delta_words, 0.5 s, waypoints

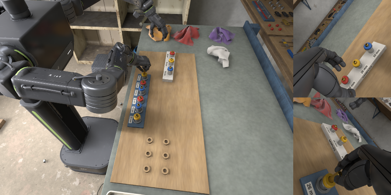R -25 589 653, 12 99 9, 88 -15 44, 3, tips 12 31 104, 20 48 106, 4 46 105, -9 36 47, -18 35 43. L 51 495 805, 0 100 0, -91 0 42, 47, tips 12 -9 104, 20 -69 105, 5 -69 105, -8 -34 55, -18 -33 50. Base. Camera 1539, -2 79 62, 100 2 0

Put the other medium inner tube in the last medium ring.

R down 13 tipaway 0 close 3t502512496i498490496m500497499r500500500l500500500 L right 0t500500500i500499500m500501500l500500500 B500500500
